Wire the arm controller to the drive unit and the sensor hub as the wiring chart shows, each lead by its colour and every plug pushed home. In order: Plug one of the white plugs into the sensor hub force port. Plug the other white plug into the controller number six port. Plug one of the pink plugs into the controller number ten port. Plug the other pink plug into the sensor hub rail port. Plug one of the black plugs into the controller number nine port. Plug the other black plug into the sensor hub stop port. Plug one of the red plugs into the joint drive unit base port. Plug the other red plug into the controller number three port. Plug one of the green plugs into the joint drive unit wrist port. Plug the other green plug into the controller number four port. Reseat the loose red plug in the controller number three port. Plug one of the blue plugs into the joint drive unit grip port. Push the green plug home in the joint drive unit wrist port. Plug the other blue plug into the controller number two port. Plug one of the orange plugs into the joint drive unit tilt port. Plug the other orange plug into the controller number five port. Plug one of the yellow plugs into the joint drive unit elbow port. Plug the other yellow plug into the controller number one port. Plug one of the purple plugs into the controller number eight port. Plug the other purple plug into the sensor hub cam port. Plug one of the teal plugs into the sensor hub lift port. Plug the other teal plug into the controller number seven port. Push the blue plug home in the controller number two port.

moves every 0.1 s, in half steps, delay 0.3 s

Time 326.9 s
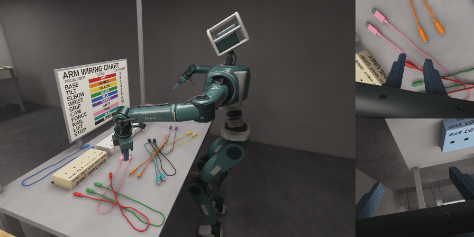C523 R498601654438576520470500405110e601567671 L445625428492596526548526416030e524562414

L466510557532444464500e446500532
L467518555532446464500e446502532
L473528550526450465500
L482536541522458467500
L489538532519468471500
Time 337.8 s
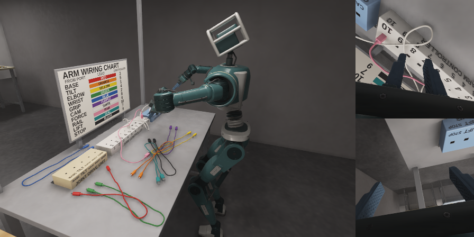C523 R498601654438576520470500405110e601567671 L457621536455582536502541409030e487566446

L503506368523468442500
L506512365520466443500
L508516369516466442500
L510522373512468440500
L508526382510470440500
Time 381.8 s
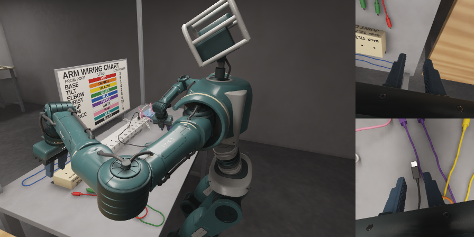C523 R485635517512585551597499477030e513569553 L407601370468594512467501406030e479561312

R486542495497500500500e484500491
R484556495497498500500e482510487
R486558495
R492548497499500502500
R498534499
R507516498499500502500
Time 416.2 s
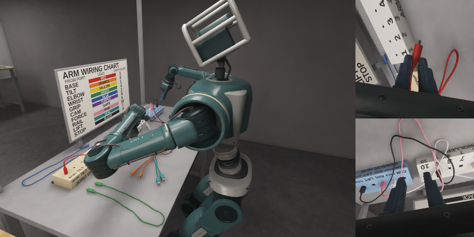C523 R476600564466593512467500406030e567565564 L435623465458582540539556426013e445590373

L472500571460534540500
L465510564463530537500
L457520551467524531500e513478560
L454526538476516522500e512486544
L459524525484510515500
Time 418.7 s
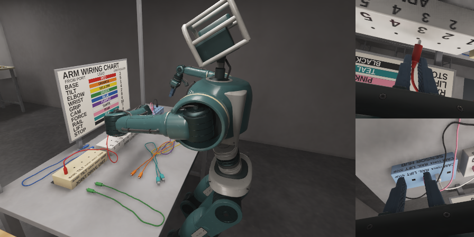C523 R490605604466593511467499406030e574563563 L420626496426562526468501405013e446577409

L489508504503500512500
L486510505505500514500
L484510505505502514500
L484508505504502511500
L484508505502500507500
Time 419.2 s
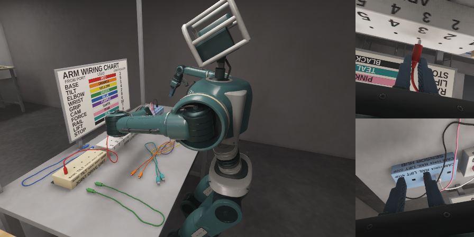C523 R490605604466593512467500406030e574563563 L418627496423557527468501405013e447578410

L486508505
L492508501
L498508499
L501508498
L498510499
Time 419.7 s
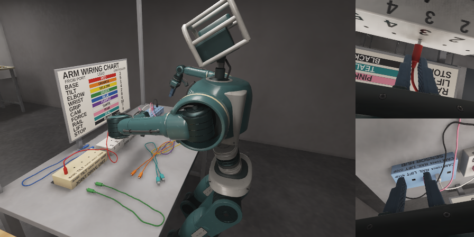C523 R490605604466593512467500406030e574563563 L414630498419552528467501405013e448580411

L496512499
L497514500
L501516498
L504520498
L503522500
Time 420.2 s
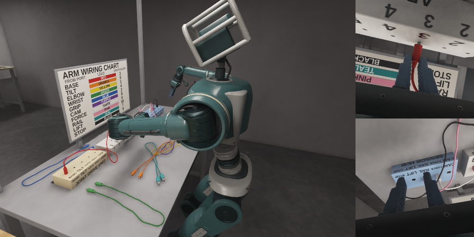C523 R490605604466593512467500406030e574563563 L414631498419551529467501405013e448581411

L503526500
L501522498
L503522500
R499502502
hold
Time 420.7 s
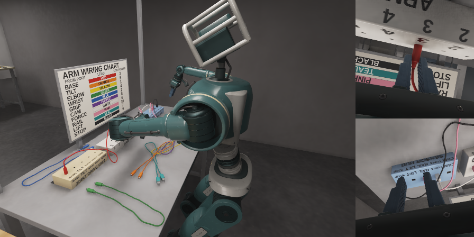C523 R490605604466593512467500406030e574563563 L414632497418550529468501405013e449582411

hold
L499502502500500500500
hold
hold
hold
L500500500500500500500
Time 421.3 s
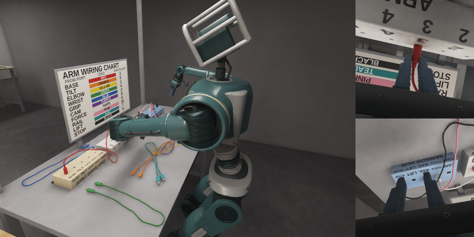C523 R490605604466593512467500406030e574563563 L414632497417549529468501405013e449583411

hold
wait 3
L500500500500500500518
hold
hold
hold
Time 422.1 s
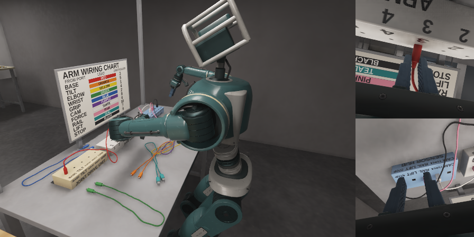C523 R490605604466593512467500406030e574563563 L414632497417549528468501405013e449583411

hold
hold
L507502498498502496500
L519502494498502493500
L533492489495502496500
L542476484493504500500
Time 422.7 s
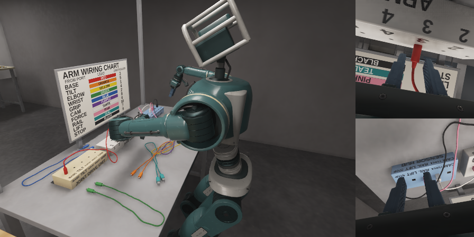C523 R490605604466593512467500406030e574563563 L414632497417549528468501405031e449583411

L549462477483508502500
L558456468474516505500e486458489
L555460459462524507500e484448485
L541470445451530509500e482444477
L523480435444534511503e483440470
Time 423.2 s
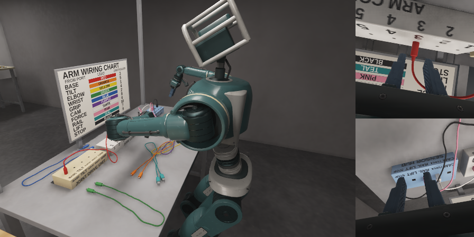C523 R490605604466593512467500406030e574563563 L423628494420552528464495407031e447580409

L508490429440536513500
L500494426439538512495
L496496425440540510500
L497496423440542510500e493434450
L500498420440542510500e497434450
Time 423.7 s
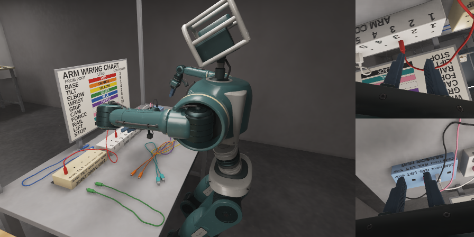C523 R490605604466593511467500406030e574563563 L432621479422557527444455431034e442565401

L501500418443542510500e501438448
L500500420443544510500e505440446
L496500425443544510500e509440452
L495502429444544508500e512448454
L494506431444544508500e507474440
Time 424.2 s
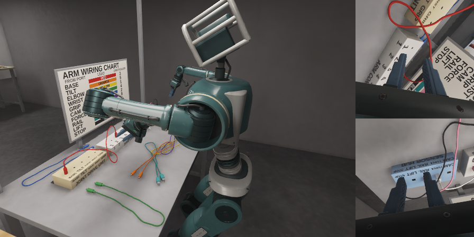C523 R490605604466593511467500406030e574563563 L431620461425562524434427482029e441550388

L494510428444546508500e504502424
L492512427445548507500e507518410
L494510428447548508500e510522406
L494512428447550508500e517524406
L496514428447550508500e523524408
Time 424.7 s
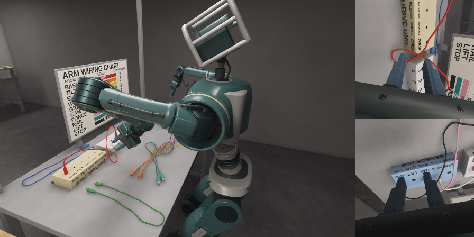C523 R490605604466593511467500406030e574563563 L430621440429568521449431551029e443541373

L495518429448550506500e530532405
L493522432451550506500e536534412
L492532440454548505500e534538423
L490542453459544505500e528544446
L489544467466534505500e516540465
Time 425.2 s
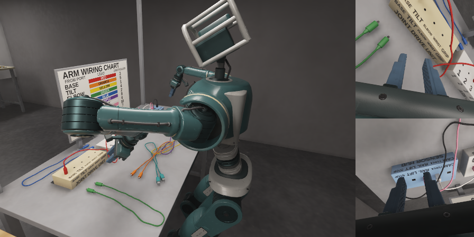C523 R490605604466593511467500406030e574563563 L428624421434572518486464592029e448547348

L490540480475526504500e508530483
L493526490484516501500e504522495
L498512496
L500502500
hold
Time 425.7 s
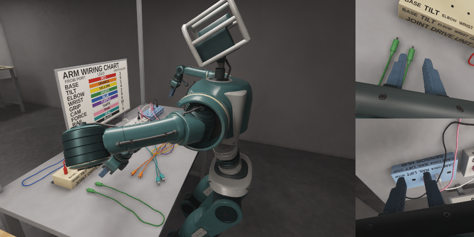C523 R490605604466593512467500406030e574563563 L426633410436575517520495598029e454557335

hold
L490520503499502502500e496520505
Re500502500 L480540507e496538505
L474556508502502501500e496550509
L472556507502502501500e496544509
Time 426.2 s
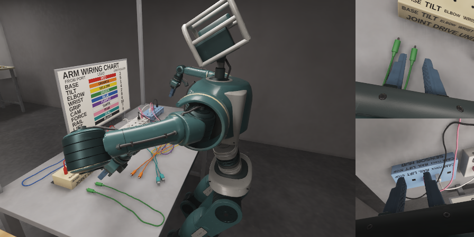C523 R490605604466593512467500406030e574562563 L425636409437576516524500597029e454558334

L478544506
L486528505
L495512504
L498506499
hold
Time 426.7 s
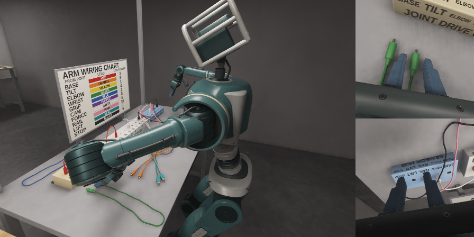C523 R490605604466593512467500406030e574563563 L420648411437576517526500597029e452568337

L501502498500500500472
hold
hold
hold
hold
hold
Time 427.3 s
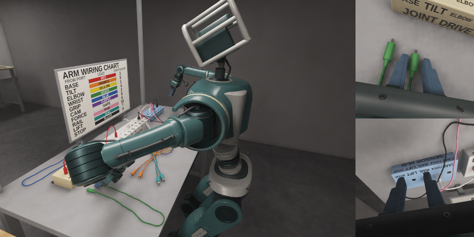C523 R490605604466593512467500406030e574563563 L419650412436575518526500597024e452569338

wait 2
L501486498503496500500
L504470498506494499500
L504452501508490499500
L506442505514484498500
L506438509526472495500
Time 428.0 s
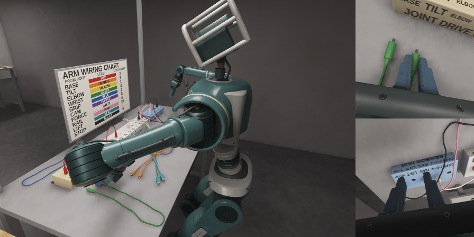C523 R490605604466593512467500406030e574563563 L419648411436575517524498597012e452569337

L505438514536460492500
L501444518543452492500
L501446523547448490500
L498448523550444490500
L495448524553444489500e493494510
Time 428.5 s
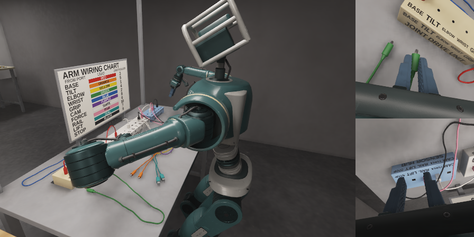C523 R490605604466593512467500406030e574563563 L421633413436574518500476597012e455565333

L497450525553444489500
L497448525553446489500
L497452525554446488500
L491456526554446488500
L484468528554446488500
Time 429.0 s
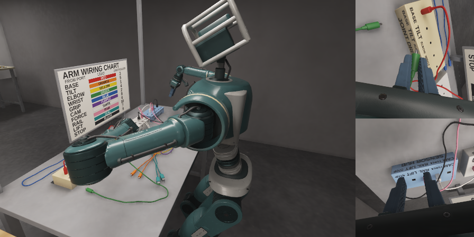C523 R490605604466593512467500406030e574563563 L420619419434572519453440564012e454565335

L477480531554446488500
L469494535557446487500
L464502535557446487500
L461508536557448487500e486524532
L461510539557448487500
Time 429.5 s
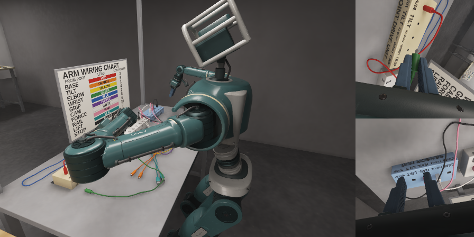C523 R490605604466593512467500406030e574563563 L417610427432570521428430500012e451567339

L463510540555448486500
L461512539555450486500
L463518537554452488500
L466528532554454488500
L474542525546460489500
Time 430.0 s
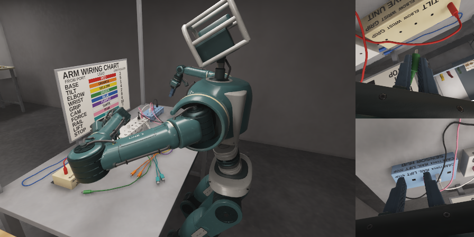C523 R490605604466593512467500406030e574563563 L408613436430568523434452442012e447575348

L480552517537468490500
L487550510528476493500
L492540504520484497500e508522503
L494522501
L497508500503498500500
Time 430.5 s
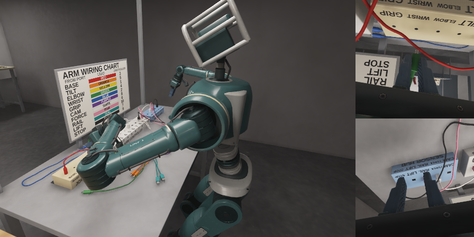C523 R490605604466593512467500406030e574563563 L400622443429566524461492408012e447587356

hold
hold
L500506500
L499516502
L500522503
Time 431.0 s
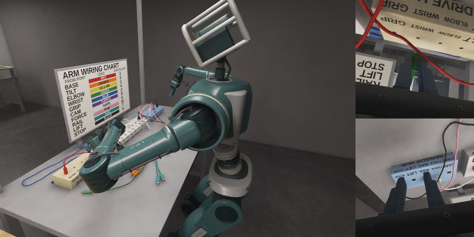C523 R490605604466593512467500406030e574563563 L398627444428565525468501405012e448590356

L500524503
L495518504
L486512505
L486508505
L492506504
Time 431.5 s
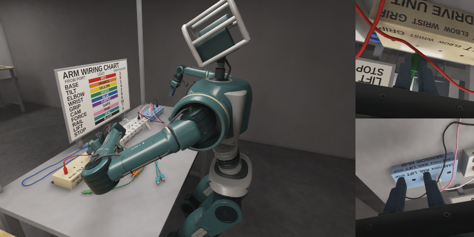C523 R490605604466593512467500406030e574563563 L398632445428565525468501405012e449592357

L500506500
L501508498
L498510499
L496510502
L496512502
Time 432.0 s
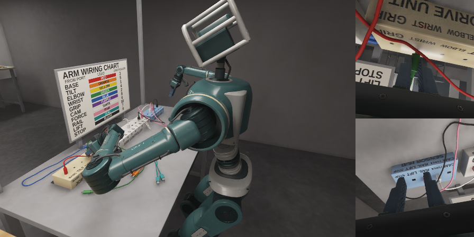C523 R490605604466593512467500406030e574563563 L396634445428565525468501405012e449593358

L499514502
L499518502
L499520502
L497524500
L497526500
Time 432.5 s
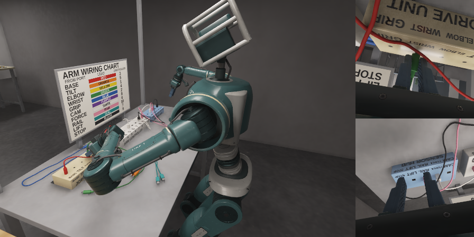C523 R490605604466593512467500406030e574563563 L396635445428564525468500405012e449594358

hold
hold
L497502500500500500500
hold
hold
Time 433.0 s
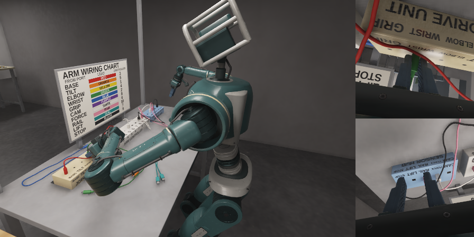C523 R490605604466593512467500406030e574563563 L396636445427564525468501405012e450595358

hold
L500500500
hold
hold
hold
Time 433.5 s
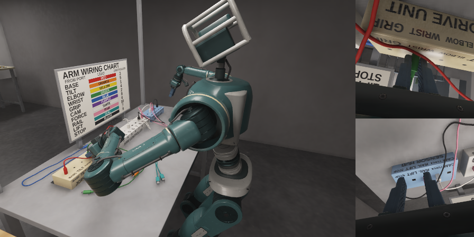C523 R490605604466593512467500406030e574563563 L396636445427564525468500405012e450595358

L500500500500500500518
hold
hold
hold
L503500500
L511498496500502497500
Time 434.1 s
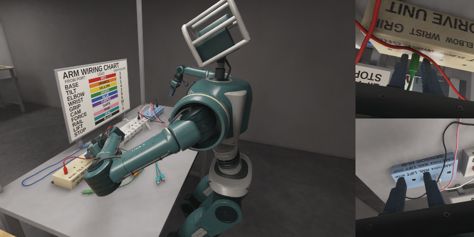C523 R490605604466593512467500406030e574563563 L396636445427564525468501405027e450595358

L522492491497502498500
L534476488493504500500
L545462483486510502500
L553454479475518504500
L555458476462526507500
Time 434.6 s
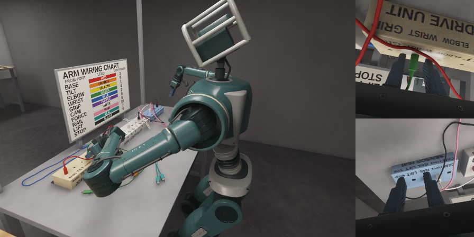C523 R490605604466593512467500406030e574563563 L398635444428565525467500406030e450595357

L549468471451536509500e489456484
L539480467443542510503e490454483
L531490461440546510503e494454481
L525498459438546509495e498464479
L521502455440546508500e501464478
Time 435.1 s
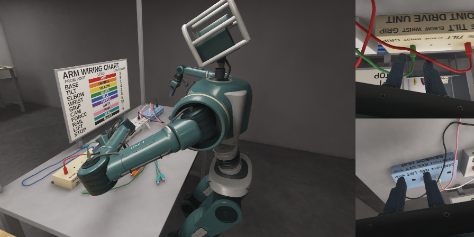C523 R490605604466593512467500406030e574563563 L411625439429567522450474417030e449587352

L518504456439546505500
L518502456439548505500
L516504455439550505500
L515504454440550503500
L509506454442548502500
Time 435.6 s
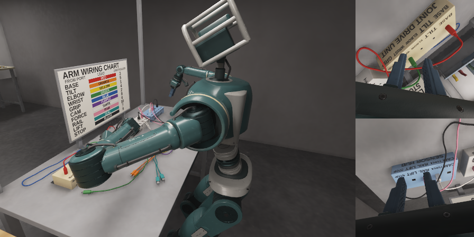C523 R490605604466593512467500406030e574563563 L418624428431571513429437469028e448577346

L506504455442548502500
L503504455441550499500
L502504454441552499500
L500506453442552497500e514470478
L497510453442552494500
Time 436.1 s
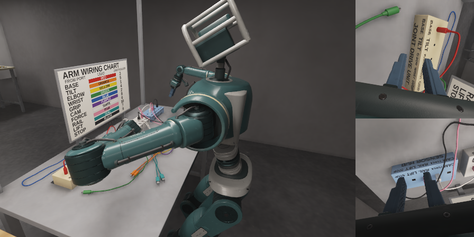C523 R490605604466593512467500406030e574563563 L421625416432574505433436537028e451570339

L495516456444550496500
L492528467449546495500
L489536477455542494500
L490536487464534495500
L493530492475524497500
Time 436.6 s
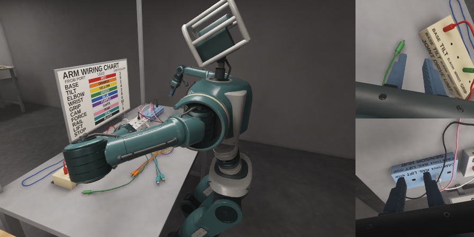C523 R490605604466593512467500406030e574563563 L420627404435576497463472588028e454563334

L497516498487512498500
hold
L500500500
hold
L498504499
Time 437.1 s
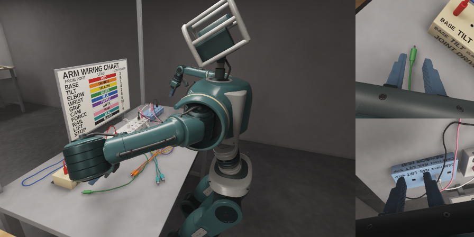C523 R490605604466593512467500406030e574563563 L418635400436577492487500599028e453563335

L490522497
L481542496
L474556498502500501500
L474556498e490518517
L480544497
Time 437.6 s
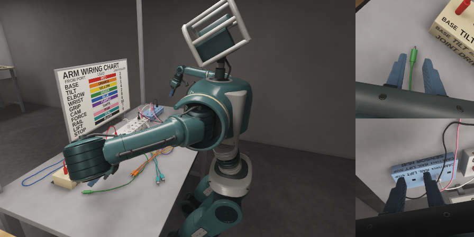C523 R490605604466593512467500406030e574563563 L417637400436576492487500599028e453564336

L487528498
L496514499
hold
hold
L500500500499500502472
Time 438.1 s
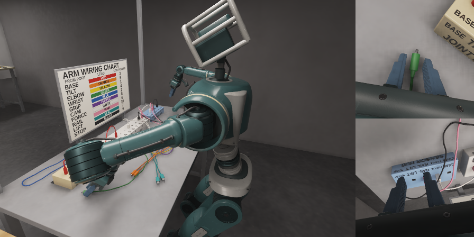C523 R490605604466593512467500406030e574563563 L412649399436576492487499599028e451568339

hold
hold
hold
hold
hold
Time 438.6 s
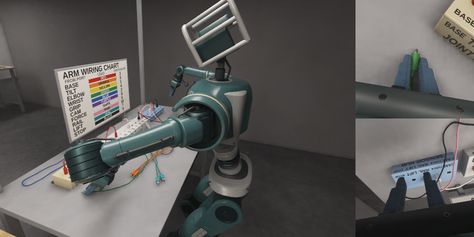C523 R490605604466593512467500406030e574563563 L412650399435576492487500599014e451569339

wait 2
L503484500501498498500
L507466500503498500500
L513444502506496502500
L519428504509490502500
L526410509518482503500
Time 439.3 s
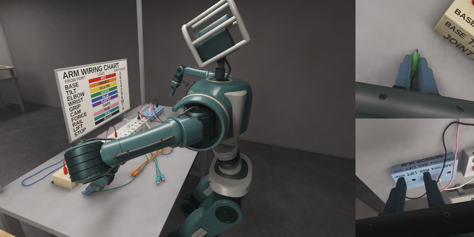C523 R490605604466593512467500406030e574563563 L412649399436576492487499599013e451568339

L532398511525476503500
L539388511532470504500e520466473
L543384509536466505500e518460479
L546382515539464504500
L547382520539464504500
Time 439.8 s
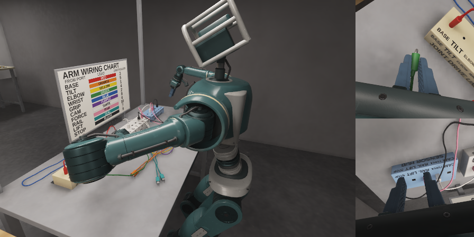C523 R490605604466593512467500406030e574563563 L418628401435576494475486596013e455562333

L545388531539464501500
L541392545539464501500
L537400565542464501500e467442565
L534410582542464501500
L531414595542464501500e467422602
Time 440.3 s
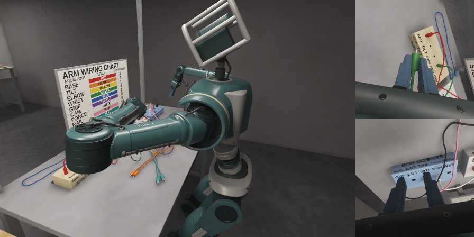C523 R490605604466593512467500406030e574562563 L430598405433575500449455574013e457553331

L534414602540466500500e486402606
L533416604541466498500e504400602
L533424604543466499500e516412596
L525446603543466499500e519430596
L520470604541466498500e513456597
